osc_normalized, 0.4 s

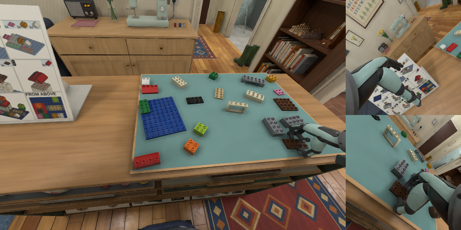R 369 -426 5, 0 0 -100, 99 -12 0, 16, tips 14 19 90, 14 58 91, 5 37 61. L 503 277 332, 0 0 -100, -100 0 0, 81, tips 13 10 103, 18 -89 104, 3 -90 105. Base. Head -9 32. Camera 250 -13 345, 63 -13 -77, -14 -99 5

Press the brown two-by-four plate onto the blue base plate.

[-0.004, 0.000, 0.059, 0.000, 0.000, 0.000, 0.75, -0.001, 0.007, -0.005, 0.005, -0.008, -0.001, 0.000, 0.001, -0.014, 0.000, 0.000, 0.000, 0.000, 0.000, 0.000, -1.00, 0.000, 0.000, 0.000, 0.000, 0.000, 0.000, 0.000, 0.000, 0.000, 0.000, 0.000, 0.000, 0.000, 0.000]
